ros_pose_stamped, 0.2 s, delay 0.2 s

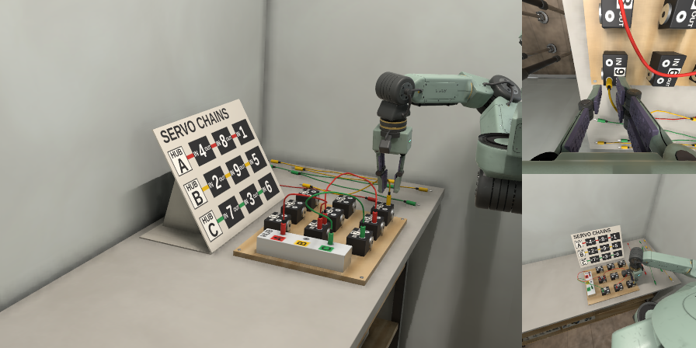R 490 -67 108, -2 -12 -99, 100 0 -2, 22. Base. Camera 175 1448 604, 38 -87 -30, -91 -41 3
pose: {position: {x: 0.4897, y: -0.0670, z: 0.1084}, orientation: {x: 0.707, y: 0.705, z: -0.048, w: 0.035}}
gripper: {position: 0.0224}
base: {forward: 0.0000, left: 0.0000, turn_left: 0.000}

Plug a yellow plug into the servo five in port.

pose: {position: {x: 0.4906, y: -0.0699, z: 0.1492}, orientation: {x: 0.727, y: 0.685, z: -0.030, w: 0.023}}
base: {forward: -0.0001, left: -0.0001, turn_left: 0.000}
